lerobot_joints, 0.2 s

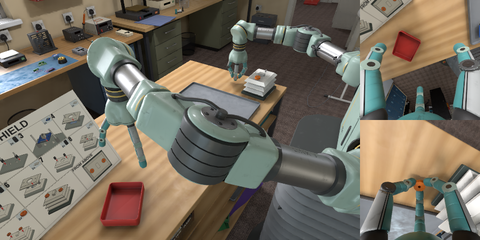R joints 91 50 -90 61 -126 111 -12, 583 -452 43, 0 0 -100, -97 23 0, 20, tips 0 -19 146, 16 8 146, -16 9 147. L joints 121 37 -115 65 -105 118 -106, 579 328 221, 0 0 -100, 0 -100 0, 142, tips 0 82 147, 71 -41 147, -71 -41 147. Torso joints 305. Base. Camera 207 631 655, 45 -64 -62, -84 -54 -5
{"right_j1.pos": 91.2, "right_j2.pos": 49.7, "right_j3.pos": -89.6, "right_j4.pos": 61.0, "right_j5.pos": -126.4, "right_j6.pos": 111.2, "right_j7.pos": -11.6, "right_grip.pos": 14, "right_thumb_x.pos": 0.0, "right_thumb_y.pos": -18.6, "right_thumb_z.pos": 146.5, "right_index_x.pos": 15.6, "right_index_y.pos": 8.0, "right_index_z.pos": 146.5, "right_middle_x.pos": -16.2, "right_middle_y.pos": 8.6, "right_middle_z.pos": 146.8, "left_j1.pos": 121.3, "left_j2.pos": 37.0, "left_j3.pos": -115.2, "left_j4.pos": 65.0, "left_j5.pos": -105.5, "left_j6.pos": 117.9, "left_j7.pos": -105.9, "left_grip.pos": 100, "left_thumb_x.pos": 0.0, "left_thumb_y.pos": 82.0, "left_thumb_z.pos": 146.6, "left_index_x.pos": 71.1, "left_index_y.pos": -41.0, "left_index_z.pos": 146.5, "left_middle_x.pos": -71.1, "left_middle_y.pos": -41.0, "left_middle_z.pos": 146.5, "t1.pos": 305.1, "forward.pos": 0.0, "left.pos": 0.0, "turn_left.pos": 0.0}

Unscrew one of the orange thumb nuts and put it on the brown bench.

{"right_j1.pos": 88.5, "right_j2.pos": 49.6, "right_j3.pos": -88.7, "right_j4.pos": 60.8, "right_j5.pos": -126.0, "right_j6.pos": 108.5, "right_j7.pos": -10.5, "right_grip.pos": 4, "right_thumb_x.pos": 0.0, "right_thumb_y.pos": -11.4, "right_thumb_z.pos": 143.3, "right_index_x.pos": 8.5, "right_index_y.pos": 1.8, "right_index_z.pos": 142.7, "right_middle_x.pos": -10.1, "right_middle_y.pos": 3.6, "right_middle_z.pos": 143.5, "left_j1.pos": 121.3, "left_j2.pos": 36.9, "left_j3.pos": -115.2, "left_j4.pos": 64.9, "left_j5.pos": -105.5, "left_j6.pos": 117.9, "left_j7.pos": -106.0, "left_grip.pos": 100, "left_thumb_x.pos": 0.0, "left_thumb_y.pos": 82.0, "left_thumb_z.pos": 146.6, "left_index_x.pos": 71.1, "left_index_y.pos": -41.0, "left_index_z.pos": 146.5, "left_middle_x.pos": -71.1, "left_middle_y.pos": -41.0, "left_middle_z.pos": 146.5, "t1.pos": 305.1, "forward.pos": 0.2, "left.pos": -0.2, "turn_left.pos": 0.0}
